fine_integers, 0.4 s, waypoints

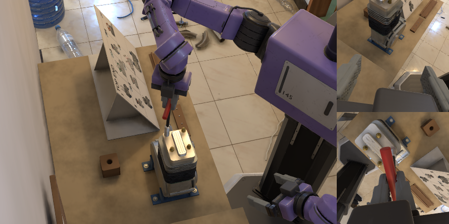R 402 -273 445, 0 0 -100, 44 -90 0, 13. L 395 63 365, -10 -80 -59, -99 13 0, 94. Base. Camera 1100 268 1592, -47 -37 -80, -66 75 5
40165,-27339,44505,-30583,-7095,32,1337,39503,6306,36455,15313,-17453,7785,9400,0,0,0

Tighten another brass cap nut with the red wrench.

40107,-27359,45544,-29829,-9965,71,1054,39460,6336,36474,15308,-17448,7789,9400,-5,-1,3
